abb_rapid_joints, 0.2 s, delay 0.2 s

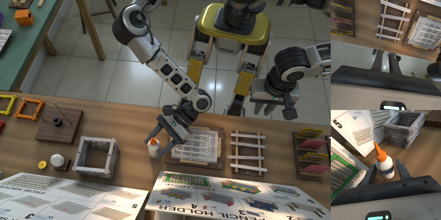R joints 91 8 -127 89 -141 88 -48, 558 -122 46, 72 -47 -51, -55 -84 0, 55. L joints 114 44 -112 117 -77 77 -99, 382 156 152, 0 0 -100, 21 -98 1, 18. Torso joints 379. Base. Camera 809 28 807, -45 -19 -87, -34 94 -3
T_ROB_R: MoveAbsJ [90.7,8.0,-126.8,88.5,-140.6,87.9,-47.6], vmax, fine, tool0;
T_ROB_R: g_MoveTo 54.6;
T_ROB_L: MoveAbsJ [113.7,43.5,-112.2,117.2,-77.1,77.4,-99.0], vmax, fine, tool0;
T_ROB_L: g_MoveTo 18.3;
Set_torso [379.2];
Set_base [0.0,0.0,0.0];

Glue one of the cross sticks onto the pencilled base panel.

T_ROB_R: MoveAbsJ [91.3,8.1,-126.5,89.7,-140.2,88.7,-47.6], vmax, fine, tool0;
T_ROB_R: g_MoveTo 57.8;
T_ROB_L: MoveAbsJ [113.5,43.4,-112.3,116.8,-77.2,77.3,-98.0], vmax, fine, tool0;
Set_base [0.0,-0.1,0.0];
